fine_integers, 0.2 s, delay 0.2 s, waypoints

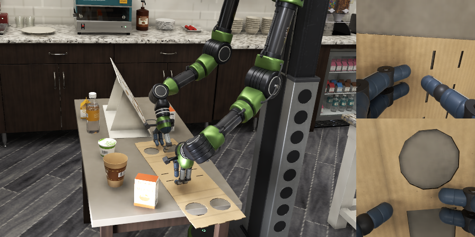R 432 -17 17, 0 0 -100, 14 -99 0, 46, tips 0 -32 129, 12 31 130, -12 31 130. L 439 254 39, 5 -34 -94, 13 -93 35, 12, tips 0 15 145, 12 -14 147, -12 -14 147. Base. Camera 845 1497 811, -28 -88 -38, -96 27 6
43160,-1736,1705,31324,2146,-56,4597,0,-3197,12939,1151,3110,13019,-1152,3110,13018,43933,25429,3948,27826,1903,315,1215,0,1509,14524,1151,-1416,14684,-1152,-1416,14684,0,0,0

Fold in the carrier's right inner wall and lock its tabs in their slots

43048,-1893,-144,31297,2268,-82,4598,0,-3196,12871,1151,3139,13028,-1151,3140,13027,43979,25257,2153,27966,1890,487,1238,0,1535,14533,1152,-1452,14696,-1151,-1452,14696,51,-3,4
